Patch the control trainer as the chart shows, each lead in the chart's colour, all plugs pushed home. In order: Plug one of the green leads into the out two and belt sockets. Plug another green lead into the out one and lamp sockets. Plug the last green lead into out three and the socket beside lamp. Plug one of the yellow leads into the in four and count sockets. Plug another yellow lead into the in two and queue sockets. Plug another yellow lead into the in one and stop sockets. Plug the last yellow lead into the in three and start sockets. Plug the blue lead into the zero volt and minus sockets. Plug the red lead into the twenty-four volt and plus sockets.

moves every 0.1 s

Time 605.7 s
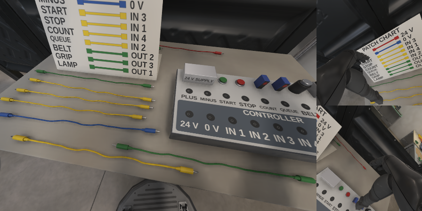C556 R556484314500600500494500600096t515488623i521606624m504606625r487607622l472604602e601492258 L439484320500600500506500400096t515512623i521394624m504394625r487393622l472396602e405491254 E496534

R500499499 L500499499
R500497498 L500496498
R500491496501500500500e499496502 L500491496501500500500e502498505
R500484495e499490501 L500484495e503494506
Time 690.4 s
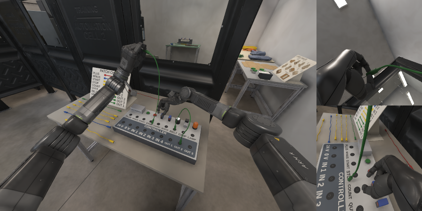C538 R503614378463590476443499583011t515528625i516565626m507544574r490540566l478539559e581571306 L485522383565468569490586550000t518465606i519444608m506455563r490457556l478459551e414581300 E500534

R485514486492515513500t500506498i500494498m500500499
R481513485494512510500t501510497i502490497m500500497r500500497l501500497
R477508487t500498501i500502501m500500501r500500501l501500500
R481503491i499505502r500500501
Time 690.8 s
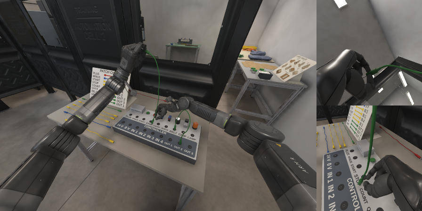C538 R496619373445580476459500591000t516537622i517556623m506544572r490540564l479539558e584577304 L485522383565468569490586550000t518465606i519444608m506455563r490457556l478459551e414581301 E500534

R489500495m500500502l500500502
R497499497
Rt500499500
hold
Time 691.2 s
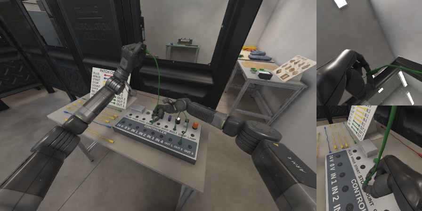C538 R492620372445580476460500592009t515530625i515563626m506544574r490540566l479539560e583577304 L485522383565468569490586550000t518465606i519444608m506455563r490457556l478459551e414581301 E500534

hold
R501499500t500502500i500498500
Rt500506500i501495500
Ri501494500
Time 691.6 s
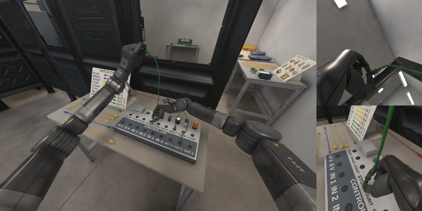C538 R493620372445580476460500592004t515533625i516560626m506544574r490540566l479539560e583577304 L485522383565468569490586550000t518465606i519444608m506455563r490457556l478459551e414581301 E500534

Rt500506500i501494500
Rt500505500i500494500
Rt500505500i501494500
Rt500502499i500497499
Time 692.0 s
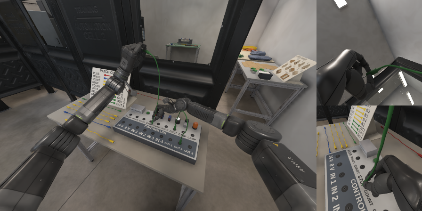C538 R493620372445580476460500592000t515537625i516556627m506544574r490540566l479539560e583577304 L485522383565468569490586550000t518465606i519444608m506455563r490457556l478459551e414581301 E500534

Rt500506497i501494497m500500499r500500499l500500499
Rt501514495i502486495m500500497r500500497l500500497
Rt501516495i502485495l501500497
Rt501515496m500500497r500500497
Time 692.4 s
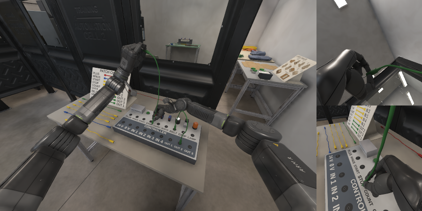C538 R493620372445580476460500592000t515538624i516555626m506544571r490540563l479539557e583577304 L485522384565468569490586550000t518465606i519444608m506455563r490457556l478459551e414581301 E500534

Rm500500497r500500497l501501498
R500493497m500500497l500500498e502493501 L496495501501501501500
R500479493501498499500m500500497r500500497l500500498 L485484507501503501500t503486493i503516488
R498463487502496497500m500500497r500500497l500500498 L476472508502505502500
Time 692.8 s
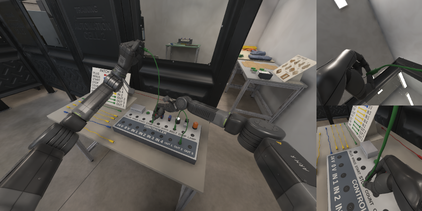C538 R493615371446580475458500591000t515538625i516555626m506544568r490540560l479539555e584574304 L482519385567468567490585551000t518465606i519444608m506455563r490457556l478459551e414578301 E500534

R496452477503492495500 L475462497502507502500
R495448468504489494500m500500497r500501497l500501498 L479457485502509503500e485465500
R494447462505487493500 L482455476503510503500e484467498
R494448461505487492500 L484454474503510503500e486467497
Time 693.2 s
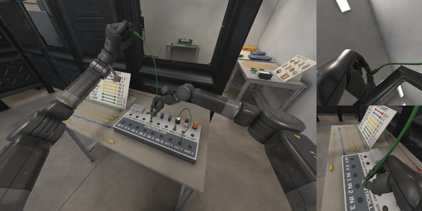C538 R491597359457586473446499584000t515538625i516555626m506544565r491541557l479540552e589563305 L474503380576468557493583555000t519465606i519444608m506455563r490457556l478459551e408565302 E500534

R493449461505487492500m500501498r499501499l500501499 L486454473503510503500
R494450462505487493500e500467500 L486454473503510503500
R494450461505486493500e497467500 L487454472502509503500
R494450461505487493500r500501499l500501499e496467499 L487454472502507502500
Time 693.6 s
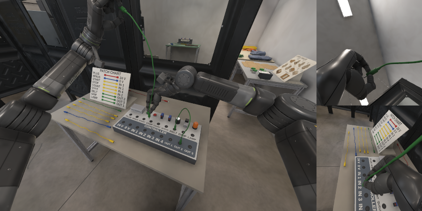C538 R489578344470592474432499574000t515538625i516555626m506545563r490542557l478541552e590550304 L469485369583470546497581558000t519465606i519444608m506455563r490457556l478459551e404554300 E500534

R494454464504488493500e493469499 L488457473502505501500
R495464471503490494500e494478499 L490467478502504501500
R498479483 L494481487
L499494496500501500500
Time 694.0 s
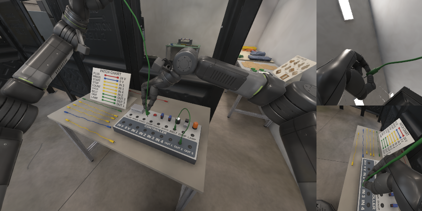C537 R488566335479594474425501566000t515538625i516555626m506545563r490543556l478542551e588541304 L465475363586470542499580560000t519465606i519444608m506455563r490457556l478459551e402546298 E500534

hold
hold
hold
L501498497
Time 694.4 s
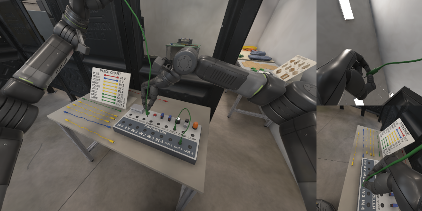C538 R488566335479594474425501566000t515538625i516555626m506545563r490543556l478542551e588541304 L465475363586470542499580560000t519465606i519444608m506455563r490457556l478459551e401546298 E500534

L501498497
R500499498 L502498497
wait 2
L501499498
hold
